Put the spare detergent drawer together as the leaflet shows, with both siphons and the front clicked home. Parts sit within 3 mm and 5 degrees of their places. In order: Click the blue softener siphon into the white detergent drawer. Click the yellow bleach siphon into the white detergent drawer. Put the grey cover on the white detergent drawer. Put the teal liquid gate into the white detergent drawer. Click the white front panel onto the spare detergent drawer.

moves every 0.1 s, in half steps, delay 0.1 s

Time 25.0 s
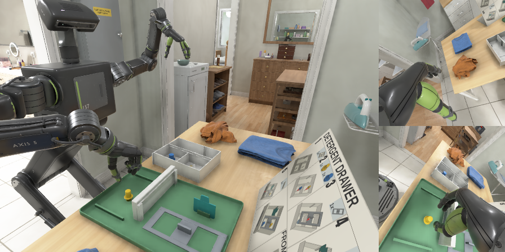C522 R455594384500600500555500583032t515523624i524571625m506570625r490540566l479539560e376545331 L483521544500600500405500530096t515512623i521394624m504394625r487393622l472396602e437534588

R500532500498498501500
R500548500
R500556500
R500552500e504506500
R500540500
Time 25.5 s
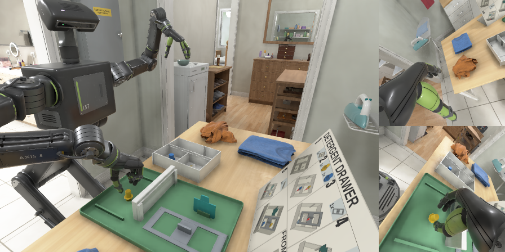C522 R455607384499600500555501584032t515523624i524571625m506570625r490540566l479539560e378548331 L483521544500600500404500530096t515512623i521394624m504394625r487393622l472396602e437534588

R500528500
R497518499
R497508499
hold
hold
